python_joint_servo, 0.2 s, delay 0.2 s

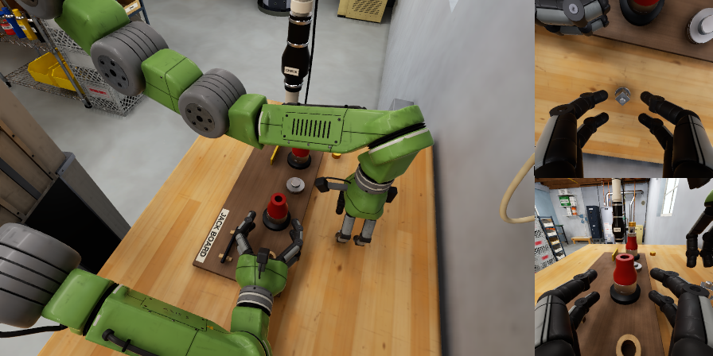R joints 10 -22 90 2 115 -111 15, 478 -18 75, 9 98 -18, 100 -9 0, 74, tips 19 -45 147, 18 45 147, -18 45 146, -18 -45 146. L joints -19 45 19 42 130 134 56, 639 5 80, 0 0 -100, 5 100 0, 45, tips 18 30 147, 18 -30 147, -18 -30 147, -18 30 147. Torso joints 801. Base. Camera 488 -290 589, -5 61 -79, 99 11 2
right.servo_j([0.174, -0.383, 1.568, 0.027, 2.003, -1.937, 0.257])
right.gripper.move(0.074)
right.move_thumb(0.019, -0.045, 0.147)
right.move_index(0.018, 0.045, 0.147)
right.move_middle(-0.018, 0.045, 0.146)
right.move_ring(-0.018, -0.045, 0.146)
left.servo_j([-0.331, 0.784, 0.326, 0.734, 2.276, 2.339, 0.984])
left.gripper.move(0.045)
left.move_thumb(0.018, 0.030, 0.147)
left.move_index(0.018, -0.030, 0.147)
left.move_middle(-0.018, -0.030, 0.147)
left.move_ring(-0.018, 0.030, 0.147)
torso.move(0.801)
base.move(0.000, 0.000, 0.000)

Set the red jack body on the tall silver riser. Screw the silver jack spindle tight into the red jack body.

right.servo_j([0.123, -0.391, 1.552, 0.061, 1.988, -1.873, 0.242])
right.gripper.move(0.054)
right.move_thumb(0.019, -0.033, 0.146)
right.move_index(0.018, 0.030, 0.146)
right.move_middle(-0.018, 0.030, 0.145)
right.move_ring(-0.018, -0.030, 0.145)
left.servo_j([-0.333, 0.783, 0.310, 0.705, 2.328, 2.261, 1.037])
left.gripper.move(0.026)
left.move_thumb(0.018, 0.020, 0.145)
left.move_index(0.018, -0.016, 0.144)
left.move_middle(-0.018, -0.016, 0.144)
left.move_ring(-0.018, 0.016, 0.144)
torso.move(0.798)
